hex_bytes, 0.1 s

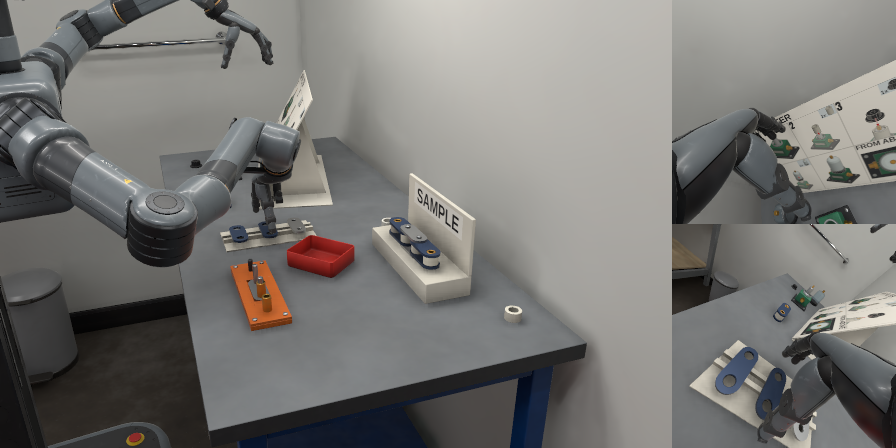R -164 511 1217, -1 100 3, -31 -3 95, 96, tips 16 -11 122, 29 104 124, 6 105 125, -13 40 66. L -237 238 1609, 1 100 0, -91 1 -41, 96, tips 17 13 122, 29 -106 123, 6 -107 125, -18 -107 121. Base. Camera 560, -1 40 92, 100 2 0

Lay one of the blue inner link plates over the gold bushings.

8017FF86880080080001C800800800800800800800800800800800800800800800800800800000800800800800800800800800800800800800800800800
